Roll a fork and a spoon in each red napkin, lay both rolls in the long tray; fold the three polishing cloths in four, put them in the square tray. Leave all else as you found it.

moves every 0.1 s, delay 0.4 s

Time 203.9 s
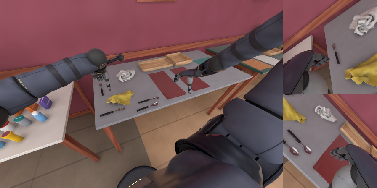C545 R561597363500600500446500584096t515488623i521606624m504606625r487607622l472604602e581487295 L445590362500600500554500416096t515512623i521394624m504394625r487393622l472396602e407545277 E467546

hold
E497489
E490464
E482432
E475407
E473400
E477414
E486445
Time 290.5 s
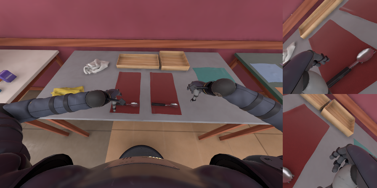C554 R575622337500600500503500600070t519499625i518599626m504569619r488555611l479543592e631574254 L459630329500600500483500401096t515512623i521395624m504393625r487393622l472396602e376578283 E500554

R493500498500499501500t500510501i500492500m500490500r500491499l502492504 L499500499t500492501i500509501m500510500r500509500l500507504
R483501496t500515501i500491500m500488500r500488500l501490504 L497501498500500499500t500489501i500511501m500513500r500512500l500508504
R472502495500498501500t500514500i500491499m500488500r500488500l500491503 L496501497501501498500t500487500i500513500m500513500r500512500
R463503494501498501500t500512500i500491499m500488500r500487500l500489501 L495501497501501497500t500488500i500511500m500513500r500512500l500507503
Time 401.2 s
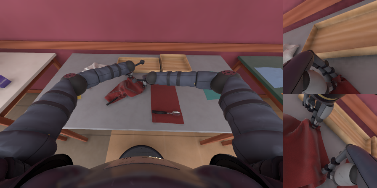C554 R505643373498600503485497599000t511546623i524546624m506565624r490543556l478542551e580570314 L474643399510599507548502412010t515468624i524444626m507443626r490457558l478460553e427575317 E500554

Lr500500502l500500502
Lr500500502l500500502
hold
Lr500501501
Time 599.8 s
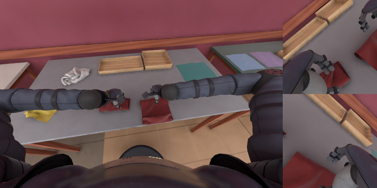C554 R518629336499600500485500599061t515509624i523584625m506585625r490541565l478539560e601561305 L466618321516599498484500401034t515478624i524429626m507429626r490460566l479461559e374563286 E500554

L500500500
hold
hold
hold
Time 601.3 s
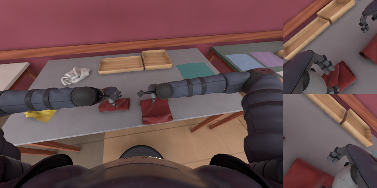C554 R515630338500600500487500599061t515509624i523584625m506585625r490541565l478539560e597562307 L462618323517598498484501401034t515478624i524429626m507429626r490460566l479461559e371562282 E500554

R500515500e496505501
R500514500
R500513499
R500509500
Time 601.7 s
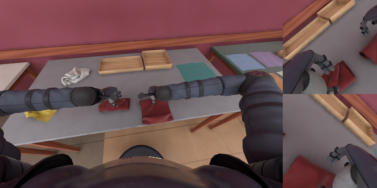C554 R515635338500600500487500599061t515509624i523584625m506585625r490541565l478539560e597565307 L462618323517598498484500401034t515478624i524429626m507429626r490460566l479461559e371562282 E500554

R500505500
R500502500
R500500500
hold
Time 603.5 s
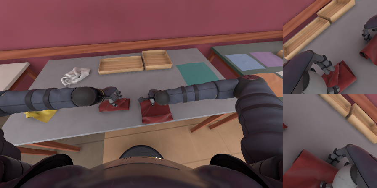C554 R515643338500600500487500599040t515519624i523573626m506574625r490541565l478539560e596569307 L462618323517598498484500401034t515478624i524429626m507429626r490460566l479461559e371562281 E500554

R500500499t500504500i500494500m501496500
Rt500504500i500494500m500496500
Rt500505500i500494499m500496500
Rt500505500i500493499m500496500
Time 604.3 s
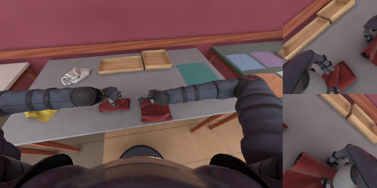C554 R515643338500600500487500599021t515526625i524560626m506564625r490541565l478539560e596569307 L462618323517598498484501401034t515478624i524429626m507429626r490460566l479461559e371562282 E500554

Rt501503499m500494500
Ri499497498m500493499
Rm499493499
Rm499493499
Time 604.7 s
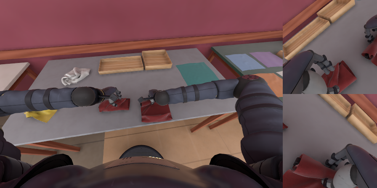C554 R515643338500600500487500599016t514527625i525557627m507560626r490541565l478539560e596569307 L462618323517598498484501401034t515478624i524429626m507429626r490460566l479461559e371562282 E500554

Rm499493499
Rt501507499m500497499
Rt501512498i499496499m500495497r500500499l501500499
Rt501517496i498494498m500493496r500500497l501500497
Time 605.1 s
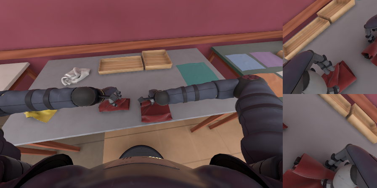C554 R515643338500600500487500599015t514525625i524555626m507555626r490541565l478539560e596569307 L462618323517598498484501401034t515478624i524429626m507429626r490460566l479461559e371562282 E500554

R500499500m499493496
R500495501t501519496r500500497l501500497
R500492501r500500497l501500497
R500490500i499494498
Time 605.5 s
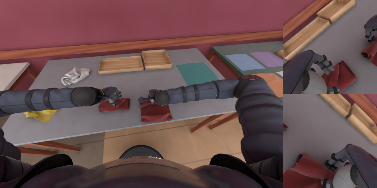C554 R515643338500600500487500599015t515525625i524555626m507554627r490541565l479539559e596569307 L462618323517598498484501401034t515478624i524429626m507429626r490460566l479461559e371562282 E500554

R500490500r500500497l500500498
R500490500l500500498
R500491501r500501497
R500491501l500501498
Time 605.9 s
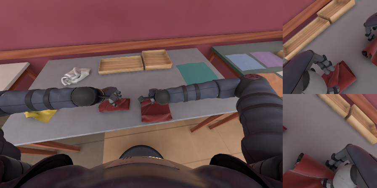C554 R515641338500600500487500599014t514526625i524554626m506555626r490540561l479539555e596568307 L462618323517598498484500401034t515478624i524429626m507429626r490460566l479461559e371562281 E500554

R500493500
Rr499501499
R500499500l500501499
Rr499501499
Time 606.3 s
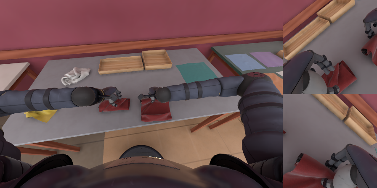C554 R515637339500600500487500599014t515526625i524554626m506555626r491541558l479539553e597566307 L462618323517598498484500401034t515478624i524429626m507429626r490460566l479461559e371562281 E500554

Rr500501499l500501499
R500499500r500501499
R499493503
R499487506e498488503
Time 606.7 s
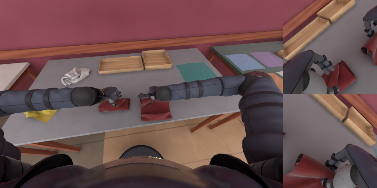C554 R515635339500600500487500599014t515526625i524554626m506555627r490542557l478541551e597565307 L462618323517598498484500401034t515478624i524429626m507429626r490460566l479461559e371562281 E500554

R499481508
R498477510
R498475512
R498476513
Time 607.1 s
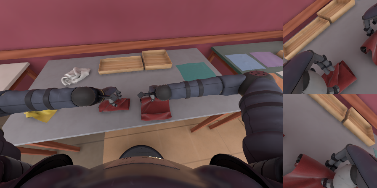C554 R515633340500600500487500599014t515526625i524554626m506556627r490543556l478541551e597565307 L462618323517598498484500401034t515478624i524429626m507429626r490460566l479461559e371562281 E500554

R498478515
R497479517
R497479518
R497480518e495486504
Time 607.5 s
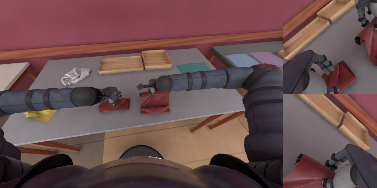C554 R514623344500600500487500599014t515526625i524554626m506555627r490543556l478541551e596558308 L462618323517598498484500401034t515478624i524429626m507429626r490460566l479461559e371562281 E500554

R497481518
R497481519
R497480519
R497480519
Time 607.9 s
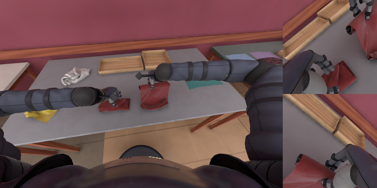C554 R513614352500600500487500599014t515526625i524554626m506555627r490543556l478541551e595553309 L462618323517598498484500401034t515478624i524429626m507429626r490460566l479461559e371562281 E500554

R497482519501500500500
R497484520502500500500
R497487522504500500500
R496490524506500501500e493496503
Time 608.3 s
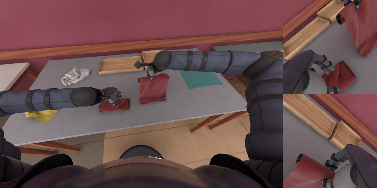C554 R512606361500600500487500599014t515526625i524554626m506555627r490543556l478541551e593549311 L462619323517598498484500401034t515478624i524429626m507429626r490460566l479461559e371562281 E500554

R496493525506500501500e493498503
R496493525506500501500e491500504
R496493525507500501500e491501504
R496494523507500501500e493501503
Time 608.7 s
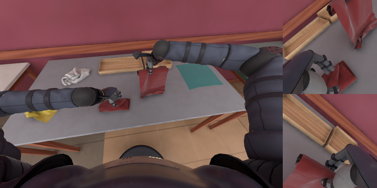C554 R510600370500600504487496599014t515526625i524554626m506555627r490543556l478541551e589546312 L462618323517598498484500401034t515478624i524429626m507429626r490460566l479461559e371562282 E500554

R498496517505500501500
R499497511503500500500
R499498506502500500500
hold
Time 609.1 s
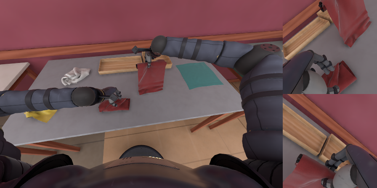C554 R508596382498599514487486598014t515526625i524554626m506555627r490543556l478541551e585545314 L462618323517598498484501401034t515478624i524429626m507429626r490460566l479461559e371562281 E500554

hold
hold
hold
hold
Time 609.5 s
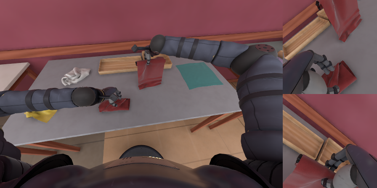C554 R508596387498598518487482598014t515526625i524554626m506555627r490543556l478541551e583546315 L462618323517598498484500401034t515478624i524429626m507429626r490460566l479461559e371562281 E500554

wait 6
R499499506501500500500
R498498512502500501500
R497498518504500501500
R497500520505500500500
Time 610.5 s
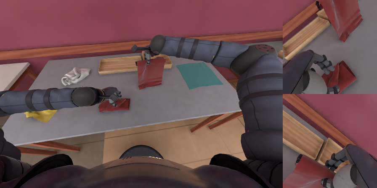C554 R508596387498598518487482598014t515526625i524554626m506555627r490543556l478541551e583546315 L462618323517598498484500401034t515478624i524429626m507429626r490460566l479461559e371562281 E500554

R498509513503500500500
R499517503502500501500
R501518492e504508499
R503516484e509504497
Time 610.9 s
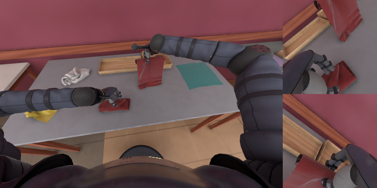C554 R507595392497598521487479597014t515526625i524554626m506555627r490543556l478541551e581547316 L462618323517598498484501401034t515478624i524429626m507429626r490460566l479461559e371562281 E500554

R504514481
R503515481
R503515481
R503516481
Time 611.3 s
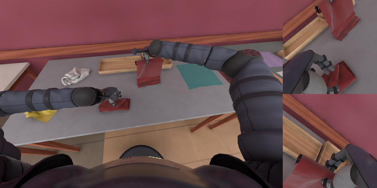C554 R507601394497597524487476596014t515526625i524554626m506555627r490543556l478541551e580551316 L462618323517598498484500401034t515478624i524429626m507429626r490460566l479461559e371562281 E500554

R503516481
R503516481
R503515482501500500500e506505497
R503516482e505507497
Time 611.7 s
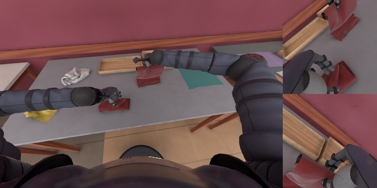C554 R508608386496597524487475596014t515526625i524554626m506555627r490543556l478541551e585554314 L462618323517598498484500401034t515478624i524429626m507429626r490460566l479461559e371562281 E500554

R503515482e506510496
R503516481e505511496
R503516481e505510496
R503516482e505509496
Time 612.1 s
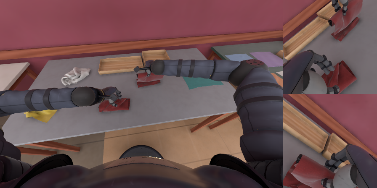C554 R509615377496597525487475596014t515526625i524554626m506555627r490543556l478541551e588557313 L462618323517598498484500401034t515478624i524429626m507429626r490460566l479461559e371562281 E500554

R503516481e505509496
R503515481501500500500e504510496
R503514481
R503514480
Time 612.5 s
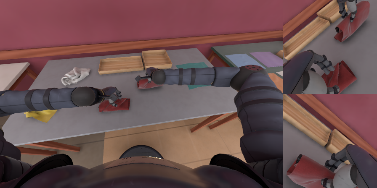C554 R510622369496597525487474596014t515526625i524554626m506555627r490543556l478541551e591562311 L462618323517598498484500401034t515478624i524429626m507429626r490460566l479461559e371562281 E500554

R503514480
R503514480501500500500
R503514480
R503513480e503508496
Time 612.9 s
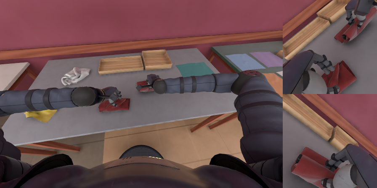C554 R512629361496596526487473596014t515526625i524554626m506555627r490543556l478541551e593566309 L462618323517598498484500401034t515478624i524429626m507429626r490460566l479461559e371562281 E500554

R503512479e503507496
R503511479e503509495
R503508484e502507496
R502505490e501504498
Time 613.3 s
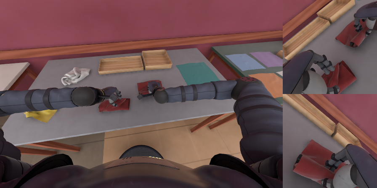C554 R513635352496596527488473595014t515526625i524554626m506555627r490543556l478541551e595572306 L462618323517598498484500401034t515478624i524429626m507429626r490460566l479461559e371562281 E500554

R501502495
hold
hold
hold
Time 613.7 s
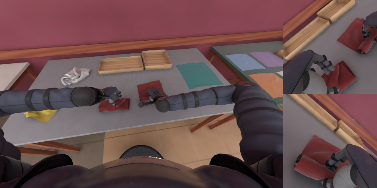C554 R514640343496596527487472595014t515526625i524554626m506555627r490543556l478541551e597575304 L462618323517598498484500401034t515478624i524429626m507429626r490460566l479461559e371562282 E500554

R500501499499500500500
R500502498497500499500
R500503497497500499500
R500502498497500500500
R500502498
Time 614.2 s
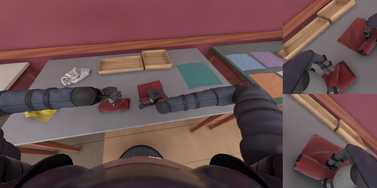C554 R515640342496596527487473595014t515526625i524554626m506555627r490543556l478541551e597576304 L462618323517598498484500401034t515478624i524429626m507429626r490460566l479461559e371562281 E500554

hold
hold
R500500500
hold
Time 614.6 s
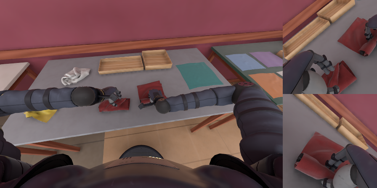C554 R515642341497597523487477596014t515526625i524554626m506555627r490543556l478541551e597575304 L462618323517598498484501401034t515478624i524429626m507429626r490460566l479461559e371562281 E500554

Rt501513497i499496499m500494497r500500501l500500501
R500499500499500500500t501503498i501508500m500507499r500498503l501498502
R500498500498500499500t500491499i501522501m500520499r500498506l501498505
R500497501497500499500t500486500i501519500m500521499r500498508l501498507
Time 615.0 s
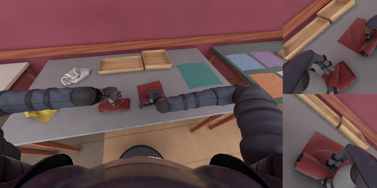C554 R515642341497597522487477597014t515526625i524554626m506555627r490543556l478541551e597575304 L462618323517598498484500401034t515478624i524429626m507429626r490460566l479461559e371562281 E500554

Rt500486500i499517499m500517499
Rt500493500r500500504l500500503
Rt500498500m500503500l500500502
hold
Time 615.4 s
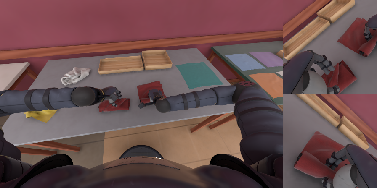C554 R515641341497598521487479597022t515526624i525563626m506564626r490541559l479540553e597575304 L462618323517598498484500401034t515478624i524429626m507429626r490460566l479461559e371562282 E500554

hold
hold
R500492500498500500500
R500483501496500500500
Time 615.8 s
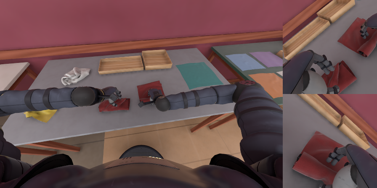C554 R515641341498598519487481597052t515513624i524580625m506580625r490540566l479539560e597574305 L462618323517598498484500401034t515478624i524429626m507429626r490460566l479461559e371562282 E500554

R500480502495500499500e501483504
R500481502495500499500e501483504
R499481502496500499500e500484504
R499483502496500500500
R499489501
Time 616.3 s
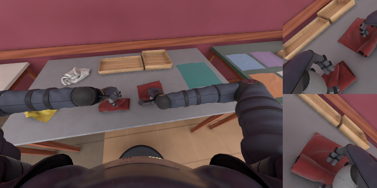C554 R515637341498599516487483598052t515513625i524580625m506580625r490540566l479539560e597572305 L462618323517598498484500401034t515478624i524429626m507429626r490460566l479461559e371562281 E500554

hold
hold
hold
R504499506499498500500t500501500i500499500m500499500 L505501508500500501500t500508500i500492500m500492500
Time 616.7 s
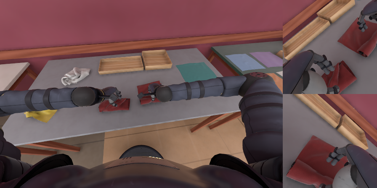C554 R514630342499600510487490599052t515513625i524580625m506580625r490540566l479539560e598565307 L462618323517598498484500401034t515478624i524429626m507429626r490460566l479461559e371562281 E500554

R508498513499495500500 L511502516500499502500e514500521
R512497520498493501500 L516503523500498502500e520500527
R514497523498492501500 L518505528500497502500t500502500
R515496524498492501500 L519505530501497503500
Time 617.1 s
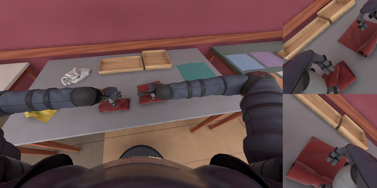C554 R515629342498600509486491599052t515513625i524580625m506580625r490540566l479539560e598565307 L463618323517598498484500401035t515478624i524428626m507429626r490460566l479461559e371562282 E500554

R514496523498492502500 L519505529501497503500
R514496523498492502500e508487495 L519505529501498502500
R514496524498492501500 L519506529501498502500
R512499525499492501500 L519509528501499502500e525503519
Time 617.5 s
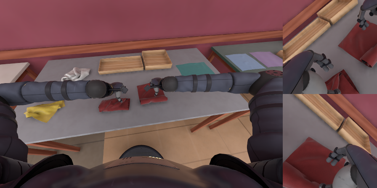C554 R520627351497600506476494597050t515514625i524580625m506580625r490540566l479539560e602561304 L469620334514599498487500401050t515486624i524421626m507421626r490460566l479461559e379563292 E500554

R509503525499493501500 L519512527501500502500e525503517
R506508524499495500500 L519512527e525505515
R504510524499495500500 L518513527501500501500e526506514
R504511525500495500500 L518513527501501501500
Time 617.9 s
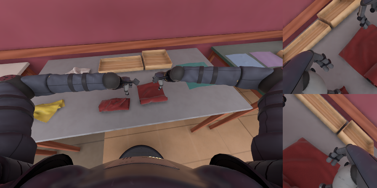C554 R526625361495600502464496593050t515514625i524580625m506580625r490540566l479539560e606556301 L478622347510599499490500400050t515486624i524421626m507421626r490460566l479461559e390565303 E500554

R504511525500496500500 L519513527501501501500
R503513523500496500500 L519514526502500501500
R503514521500497500500 L516516523502500501500
R502513512500498500500 L510515515
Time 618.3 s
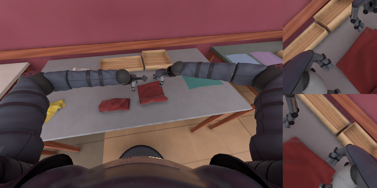C554 R529629372494600500456498590050t515514625i524580625m506580625r490540566l479539560e603555304 L487629360508600500490500401050t515486624i524421626m507421626r490460566l479461559e402567310 E500554

R501511503 L504512506
R500506500 L501507500
hold
hold
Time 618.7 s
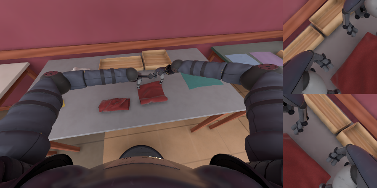C554 R530636382494600498451498587050t515514625i524580625m506580625r490540566l479539560e597558308 L494635370506600501489502401050t515486624i524421626m507421626r490460566l479461559e414571314 E500554

hold
hold
hold
L499499500
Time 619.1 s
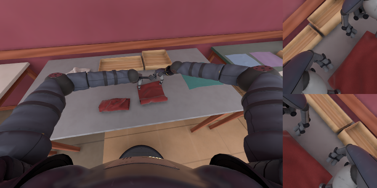C554 R530638382494600499451498587050t515514625i524580625m506580625r490540566l479539560e596560308 L495638371506600501489502401050t515486624i524421626m507421626r490460566l479461559e416573315 E500554

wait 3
R500502501 L500501502
R500504502 L500504503
R499506502 L500507504499500500500
R499508502 L500508505
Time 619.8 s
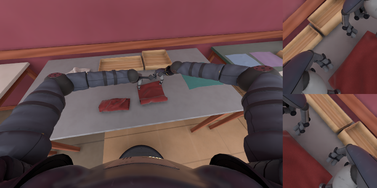C554 R530638382494600499451498587050t515514625i524580625m506580625r490540566l479539560e596560308 L494638371506600501489502401050t515486624i524421626m507421626r490460566l479461559e415573314 E500554

R499509502499500500500 L500508504e504500501
R500509501 L500508502
R500506500 L500506500
R500504500 L500505499
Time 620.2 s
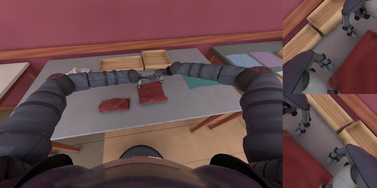C554 R530640383494600499451498587050t515514625i524580625m506580625r490540566l479539560e595561309 L494640373506600501489501401050t515486624i524421626m507421626r490460566l479461559e416573314 E500554

L500502500
hold
hold
R501501498t500504500i500496500m500496500 L499501498t500495500i500505500m500505500
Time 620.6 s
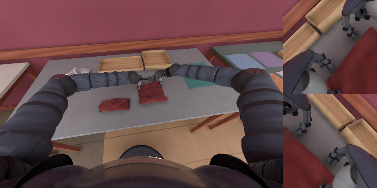C554 R530643384494600498451499587050t515514625i524580625m506580625r490540566l479539560e594563309 L494643373506600501489501401050t515486624i524421626m507421626r490460566l479461559e418574314 E500554

R502501496t500505500i500495500m500495500 L499501496t500494500
R503501496t500505500i500495500m500495500 L499501495i500506500m500506500
R502501496t500504500i500495500m500495500 L500501495t500496500i500506500m500506500
R502501496t500504500i500495500m500495500 L500501495t500496500i500506500m500506500
R503501496t500503500i500495500m500495500 L499501495t500496500i500506500m500506500
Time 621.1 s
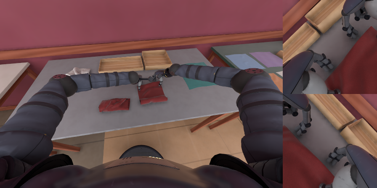C554 R530644383494600498451499587048t515515624i524579625m506579625r490540566l479539560e594563309 L494643373506600501489501401047t515484624i524422626m507422626r490460566l479461559e418575314 E500554

R503501495t500503500i500495500m500495500 L499501495t500497500i500506500m500506500
R502501496t500503500i500495500m500495500 L500501496t500497500i500507500m500506500
R502501498t500503500i500495500m500495500 L500501498t500497500i500507499m500506499
Rt500503500i500495500m500495500 Lt500497500i500507499m500506499
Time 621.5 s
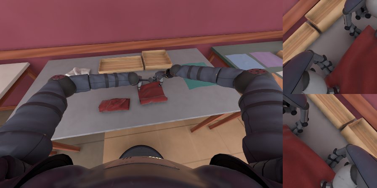C554 R531644382494600498451499587034t515522624i524572625m506572625r490540566l479539560e596563308 L494644371506600501489501401032t515477624i524430626m507430626r490460566l479461559e417575314 E500554

Rt500503500i500495500m500495500 Lt500496500i500506500m500505500
Rt500503500i500495500m500495500 L500501500t500496500m500504500
Rt500503500i500495500m500495500 Lt500496500i500505500m500504500
Rt500504500i500494500m500495500 Lt500496500i500506500m500505500
